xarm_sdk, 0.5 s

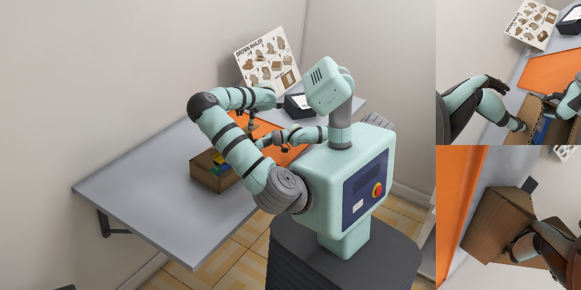R 523 -114 81, 96 20 -20, -20 98 3, 0, tips 12 36 102, 18 45 105, 4 47 102. L 486 -75 218, 16 1 -99, -94 32 -14, 68, tips 11 -1 105, 17 -81 106, 3 -81 105. Base. Camera -446 940 1098, 59 -56 -59, -68 -73 0
right.set_servo_cartesian([523.1, -114.0, 80.9, 171.8, 78.2, -176.4])
right.set_gripper_position(0)
right.move_thumb(12.0, 36.5, 102.2)
right.move_index(17.7, 45.1, 104.6)
right.move_middle(4.1, 47.3, 101.8)
left.set_servo_cartesian([485.8, -74.7, 217.9, -171.7, 3.5, -108.1])
left.set_gripper_position(713)
left.move_thumb(11.2, -0.5, 105.0)
left.move_index(17.3, -80.9, 105.8)
left.move_middle(3.4, -80.6, 105.2)
base.move(0.0, 0.0, 0.0)

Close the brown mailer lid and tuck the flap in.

right.set_servo_cartesian([524.3, -114.6, 80.1, 172.4, 78.2, -175.9])
right.move_thumb(18.2, 63.5, 86.2)
right.move_index(15.4, 19.1, 87.6)
right.move_middle(3.5, 43.0, 99.7)
left.set_servo_cartesian([479.9, -75.8, 205.4, -171.8, 3.4, -108.1])
left.set_gripper_position(778)
left.move_thumb(14.8, 5.7, 103.6)
left.move_index(18.0, -81.2, 105.4)
left.move_middle(3.4, -80.8, 105.3)
